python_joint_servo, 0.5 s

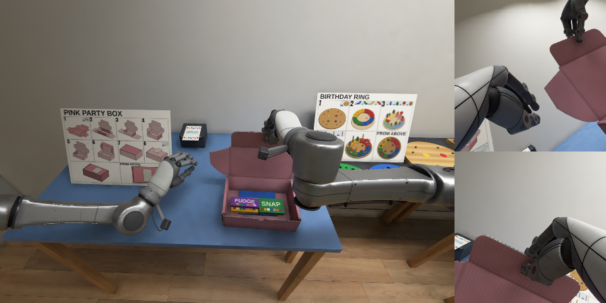R joints 57 56 -67 141 3 -89 98, 593 -116 1084, 54 17 -83, 84 -7 53, 0, tips 17 42 134, 25 57 136, 6 56 135, -11 56 132. L joints 51 63 -93 110 -78 -57 145, 591 121 960, 76 -48 -43, -37 23 -90, 4, tips 17 -40 134, 25 -61 136, 7 -61 136, -11 -61 132. Torso joints 719. Base. Head 0 41. Camera 138 1 1425, 75 0 -66, 0 -100 0
right.servo_j([1.000, 0.973, -1.176, 2.461, 0.044, -1.562, 1.712])
right.gripper.move(0.000)
right.move_thumb(0.017, 0.042, 0.134)
right.move_index(0.025, 0.057, 0.136)
right.move_middle(0.006, 0.056, 0.135)
right.move_ring(-0.011, 0.056, 0.132)
left.servo_j([0.897, 1.104, -1.624, 1.915, -1.360, -0.988, 2.535])
left.gripper.move(0.004)
left.move_thumb(0.017, -0.040, 0.134)
left.move_index(0.025, -0.061, 0.136)
left.move_middle(0.007, -0.061, 0.136)
left.move_ring(-0.011, -0.061, 0.132)
torso.move(0.719)
base.move(0.000, 0.000, 0.000)
head.move(0.001, 0.722)

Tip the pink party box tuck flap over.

right.servo_j([0.879, 0.938, -1.327, 2.406, -0.478, -1.531, 1.752])
right.move_thumb(0.018, 0.057, 0.128)
right.move_index(0.022, 0.046, 0.131)
right.move_middle(0.006, 0.052, 0.133)
right.move_ring(-0.011, 0.053, 0.131)
left.servo_j([0.900, 1.104, -1.623, 1.915, -1.355, -0.985, 2.535])
left.gripper.move(0.005)
left.move_ring(-0.011, -0.061, 0.131)
torso.move(0.716)
